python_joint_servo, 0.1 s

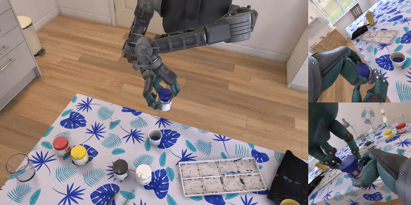R joints 5 20 -28 128 12 -51 84, 498 -6 105, 28 86 -42, 95 -31 0, 52, tips 15 12 124, 25 78 125, 6 80 125, -10 43 56. L joints 113 -1 -112 79 103 -109 157, 499 1 165, 1 2 -100, -9 -100 -2, 49, tips 16 -12 124, 25 -76 125, 7 -77 125, -10 -43 56. Torso joints 205. Base. Camera 1212 184 919, -64 -21 -74, -34 94 2
right.servo_j([0.082, 0.343, -0.495, 2.230, 0.216, -0.886, 1.463])
right.gripper.move(0.052)
right.move_thumb(0.015, 0.012, 0.124)
right.move_index(0.025, 0.078, 0.125)
right.move_middle(0.006, 0.080, 0.125)
right.move_ring(-0.010, 0.043, 0.056)
left.servo_j([1.968, -0.025, -1.959, 1.387, 1.792, -1.898, 2.741])
left.gripper.move(0.049)
left.move_thumb(0.016, -0.012, 0.124)
left.move_index(0.025, -0.076, 0.125)
left.move_middle(0.007, -0.077, 0.125)
left.move_ring(-0.010, -0.043, 0.056)
torso.move(0.205)
base.move(0.000, 0.000, 0.000)

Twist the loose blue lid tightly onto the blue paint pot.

right.gripper.move(0.037)
right.move_thumb(0.020, 0.062, 0.107)
right.move_index(0.022, 0.052, 0.118)
right.move_middle(0.005, 0.054, 0.117)
left.servo_j([1.962, -0.030, -1.966, 1.389, 1.781, -1.891, 2.751])
left.gripper.move(0.035)
left.move_thumb(0.021, -0.059, 0.109)
left.move_index(0.021, -0.051, 0.118)
left.move_middle(0.006, -0.054, 0.117)
left.move_ring(-0.011, -0.042, 0.056)
